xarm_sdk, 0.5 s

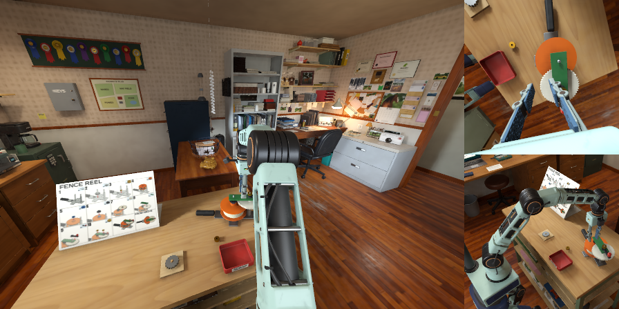R 569 -209 212, 0 0 -100, 96 -29 0, 38. Camera 4 98 682, 84 -37 -39, -40 -92 0
arm.set_servo_cartesian([568.6, -208.8, 211.6, 179.8, -0.1, 73.3])
arm.set_gripper_position(235)

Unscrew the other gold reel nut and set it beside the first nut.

arm.set_servo_cartesian([587.7, -244.9, 208.6, 179.9, -0.2, 54.8])
